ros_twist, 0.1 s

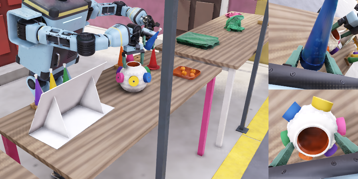R 493 98 162, 0 -1 -100, -53 -85 1, 110. L 483 337 202, 35 -75 -57, -67 -62 41, 56. Base. Camera 1205 -1279 797, -40 79 -46, 89 46 0

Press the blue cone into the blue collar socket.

right_twist: {linear: {x: -0.001, y: 0.000, z: 0.070}, angular: {x: 0.00, y: 0.00, z: 0.00}}
right_gripper: {position: 0.110}
left_twist: {linear: {x: 0.134, y: -0.122, z: -0.062}, angular: {x: 0.20, y: 0.39, z: 0.18}}
left_gripper: {position: 0.044}
cmd_vel: {linear: {x: 0.000, y: 0.000}, angular: {z: 0.00}}
